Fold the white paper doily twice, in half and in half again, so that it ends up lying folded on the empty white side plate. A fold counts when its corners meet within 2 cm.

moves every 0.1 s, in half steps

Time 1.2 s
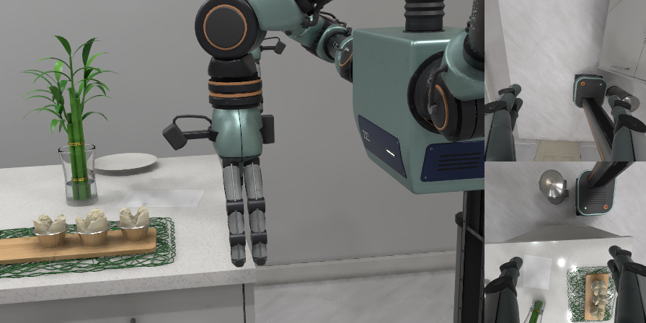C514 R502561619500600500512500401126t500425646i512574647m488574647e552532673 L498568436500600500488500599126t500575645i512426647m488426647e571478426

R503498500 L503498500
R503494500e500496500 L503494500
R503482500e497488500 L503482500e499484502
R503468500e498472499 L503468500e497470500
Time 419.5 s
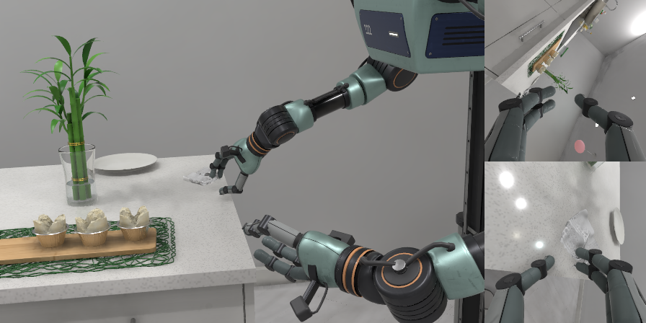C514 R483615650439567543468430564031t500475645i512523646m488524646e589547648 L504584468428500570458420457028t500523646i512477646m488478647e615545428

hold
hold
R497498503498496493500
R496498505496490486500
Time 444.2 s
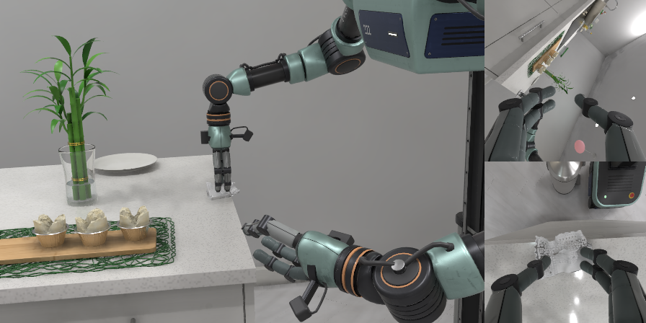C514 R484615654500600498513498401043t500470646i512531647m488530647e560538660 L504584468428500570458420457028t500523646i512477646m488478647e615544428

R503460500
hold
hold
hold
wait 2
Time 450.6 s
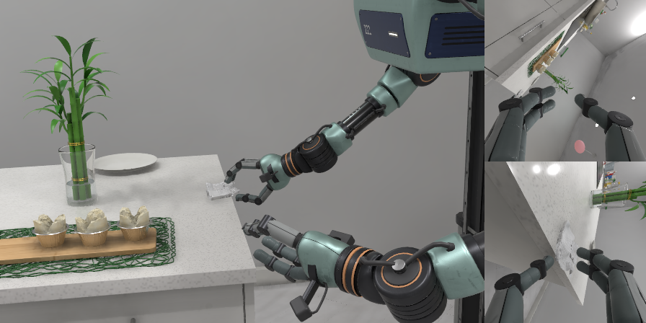C514 R492620650416542533460409515033t500474645i512525647m488525646e602544643 L504584468428500570458420457028t500523646i512477646m488478647e615544428

R493496502t500502500m500499500
R497496500t500503499i500497499m500497499
Rt500503500i500497500m500497500
Rt500508500i500492500m500492500
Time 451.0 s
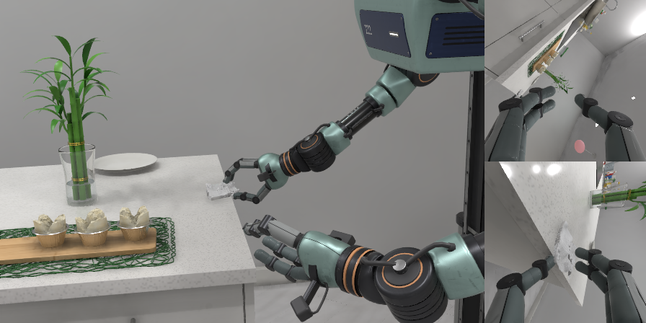C514 R492619651416542533460409515027t500478645i512522646m488522646e601544643 L504584468428500570458420457028t500523646i512477646m488478647e615544428

R501502498t500501500i500499500m500500501
R503504497t500503500i500498500m500498500
R504504498t500504500i500496500m500495500
R503504500t500504500i500496500m500495500
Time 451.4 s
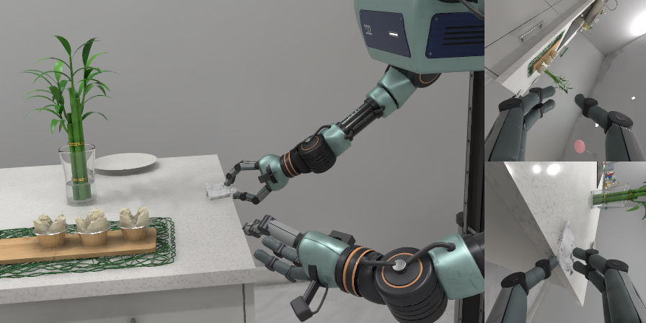C514 R492620650416542533460409515017t500483645i512518646m488518647e602545643 L504584468428500570458420457028t500523646i512477646m488478647e615544428

R503504500t500504500i500496500m500495500
Rt500504500i500496500m500495500
Rt500504500i500496500m500495500
R500500500t500504500i500496500m500495500
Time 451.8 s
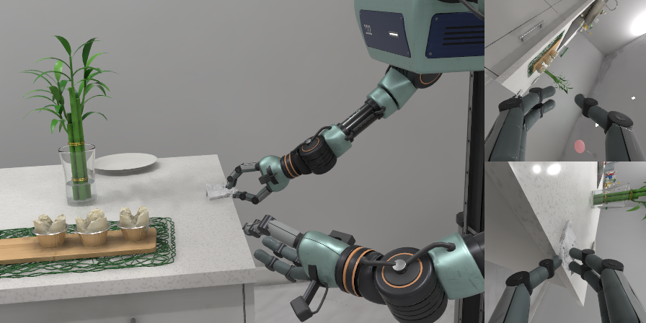C514 R492621650416542533460409515008t500487645i512513646m488512647e602545642 L504584468428500570458420457028t500523646i512477646m488478647e615544428

Rt500504500i500495500m500495500
Rt500504500m500495500
Rt500504500i500495500m500495500
Rt500504500i500495500m500495500
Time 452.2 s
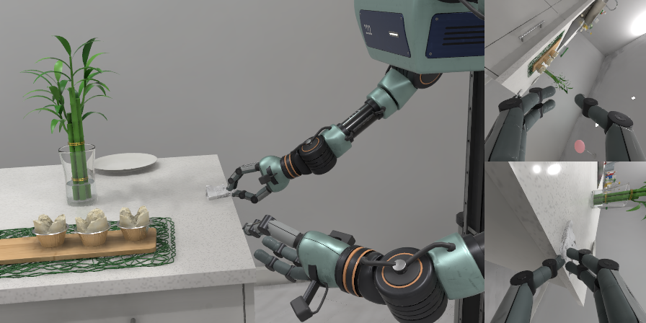C514 R492621650416542533460409515000t500492645i512509647m488507647e602545642 L504584468428500570458420457028t500523646i512477646m488478647e615544428

Rt500504500i500495500m500495500
Rt500505500i500495500m500494500
Rt500506500i500494500
Rt500502499i500493499
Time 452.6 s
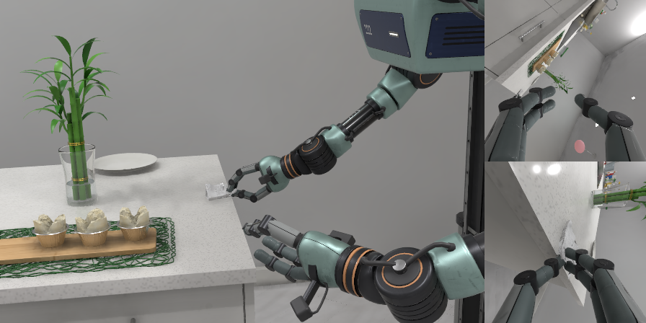C514 R492621650416542533460409515000t500492647i512506648m488505649e602545642 L504584468428500570458420457028t500523646i512477646m488478647e615544428

Rt500507497i500495498m500493497
Rt500508496i500494497
Rm500493497
R500498500t500508497
R501494498
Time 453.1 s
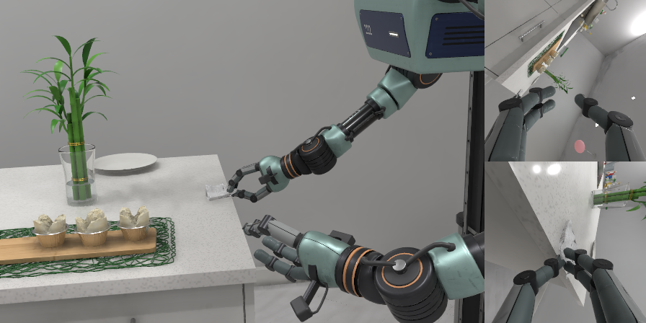C514 R492621650416542533460409515000t500492647i512505648m488504648e602545642 L504584468428500570458420457028t500523646i512477646m488478647e615544428

R500488500
R499484502
R497478503
R495472503
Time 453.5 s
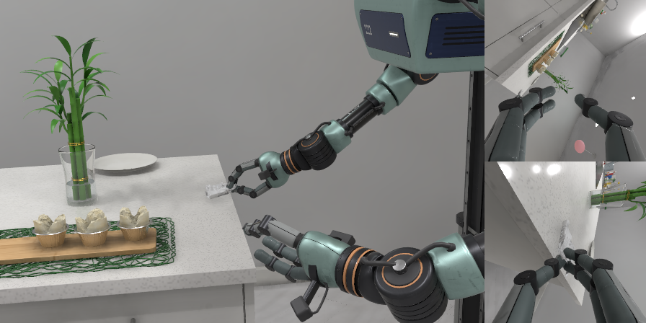C514 R492617650416542533460409515000t500493647i512505648m488504648e602543645 L504584468428500570458420457028t500523646i512477646m488478647e615544428

R493470502
R494480501
hold
hold
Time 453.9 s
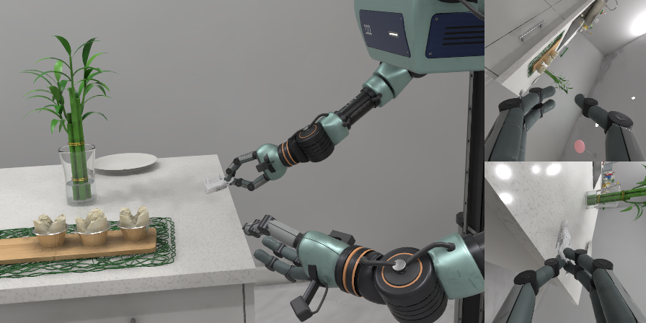C514 R491613651416542533460409515000t500493647i512505648m488504648e600540648 L504584468428500570458420457028t500523646i512477646m488478647e615544428

R500486500
R497472503
R486456514500504500500
R470444530500508500500
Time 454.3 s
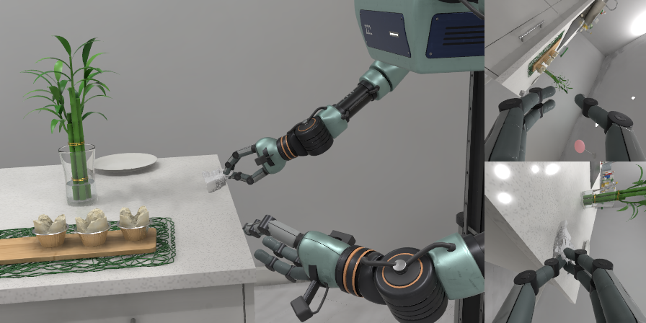C514 R490608652416542534461409515000t500493647i512505648m488504648e598535654 L505584468428500570458420457028t500523646i512477646m488478647e615544428

R452440546500512500500
R441444560500512500500
R433450567500512500500
R429458571500512500500
